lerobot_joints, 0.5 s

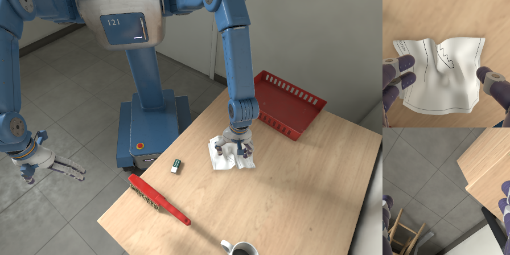R joints 123 0 64 0 -57 -90, 670 -225 198, 2 0 -100, 0 100 0, 126, tips 0 -75 146, 12 74 147, -12 74 147. L joints 121 17 79 -13 -40 76, 606 346 101, 2 1 -100, -16 -99 -1, 74, tips 0 46 146, 12 -45 146, -12 -45 146. Torso joints 590. Camera 997 153 799, -60 6 -80, 13 99 -2
{"right_j1.pos": 123.1, "right_j2.pos": 0.0, "right_j3.pos": 64.0, "right_j4.pos": 0.1, "right_j5.pos": -56.7, "right_j6.pos": -90.1, "right_grip.pos": 100, "right_thumb_x.pos": 0.0, "right_thumb_y.pos": -74.9, "right_thumb_z.pos": 145.6, "right_index_x.pos": 11.5, "right_index_y.pos": 73.6, "right_index_z.pos": 146.7, "right_middle_x.pos": -11.5, "right_middle_y.pos": 73.6, "right_middle_z.pos": 146.7, "left_j1.pos": 120.8, "left_j2.pos": 16.7, "left_j3.pos": 78.6, "left_j4.pos": -13.2, "left_j5.pos": -39.6, "left_j6.pos": 76.1, "left_grip.pos": 59, "left_thumb_x.pos": 0.0, "left_thumb_y.pos": 46.0, "left_thumb_z.pos": 145.8, "left_index_x.pos": 11.5, "left_index_y.pos": -45.1, "left_index_z.pos": 146.5, "left_middle_x.pos": -11.5, "left_middle_y.pos": -45.2, "left_middle_z.pos": 146.2, "t1.pos": 589.7}

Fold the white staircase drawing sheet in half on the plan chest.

{"right_j1.pos": 122.8, "right_j2.pos": 0.1, "right_j3.pos": 63.5, "right_j4.pos": 0.1, "right_j5.pos": -56.9, "right_j6.pos": -90.1, "right_grip.pos": 100, "right_thumb_x.pos": 0.0, "right_thumb_y.pos": -74.9, "right_thumb_z.pos": 145.6, "right_index_x.pos": 11.5, "right_index_y.pos": 73.6, "right_index_z.pos": 146.8, "right_middle_x.pos": -11.5, "right_middle_y.pos": 73.6, "right_middle_z.pos": 146.8, "left_j1.pos": 127.4, "left_j2.pos": 27.0, "left_j3.pos": 92.3, "left_j4.pos": -16.4, "left_j5.pos": -34.3, "left_j6.pos": 76.3, "left_grip.pos": 100, "left_thumb_x.pos": 0.0, "left_thumb_y.pos": 75.3, "left_thumb_z.pos": 145.8, "left_index_x.pos": 11.5, "left_index_y.pos": -71.8, "left_index_z.pos": 147.0, "left_middle_x.pos": -11.5, "left_middle_y.pos": -71.7, "left_middle_z.pos": 146.9, "t1.pos": 589.6}
